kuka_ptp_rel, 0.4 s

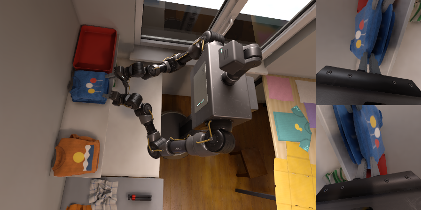R joints 17 12 -32 111 22 -60 -80, 629 -155 377, 89 10 -44, 44 0 90, 12. L joints 33 5 -62 98 34 -61 -66, 628 -25 377, 86 -25 -44, -45 1 -89, 8. Torso joints 944. Base. Camera 443 387 1434, -12 -34 -93, -99 -4 14

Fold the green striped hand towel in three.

R: PTP_REL {A1 -0.38, A2 0.26, A3 -0.35, A4 0.81, A5 0.84, A6 -0.27, A7 -0.51}
R: GRIP(21.4)
L: PTP_REL {A1 0.00, A2 0.27, A3 -0.68, A4 0.70, A5 1.11, A6 -0.39, A7 -0.49}
L: GRIP(21.2)
